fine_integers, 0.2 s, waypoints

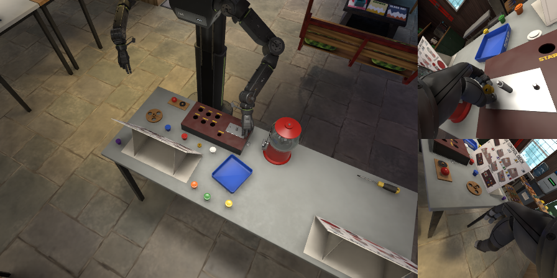R 396 -298 953, 0 0 -100, 76 65 0, 50, tips 13 8 104, 20 71 106, 5 71 105, -8 34 56, -18 33 50. L 438 501 874, 0 1 -100, -86 -51 -1, 18, tips 14 -26 104, 19 -55 104, 5 -56 105, -8 -34 52, -18 -33 47. Base. Camera 1253 720 2090, -47 -25 -84, -47 88 0
39572,-29793,95296,-13206,-28485,-6,4961,1257,832,10407,1987,7054,10562,523,7051,10507,-801,3403,5564,-1796,3288,5004,43836,50131,87389,-27217,15511,28,1756,1425,-2551,10394,1932,-5486,10445,523,-5649,10472,-799,-3369,5191,-1784,-3305,4715,0,0,0

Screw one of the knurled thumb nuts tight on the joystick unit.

39600,-29731,95299,-13200,-28470,9,5033,1255,738,10492,1984,7073,10563,516,7032,10485,-801,3402,5572,-1783,3289,5013,43742,50339,87433,-22977,21317,-147,163,1386,-3653,10079,1895,-5154,10385,521,-5055,10219,-821,-3393,5044,-1783,-3346,4559,8,11,-6
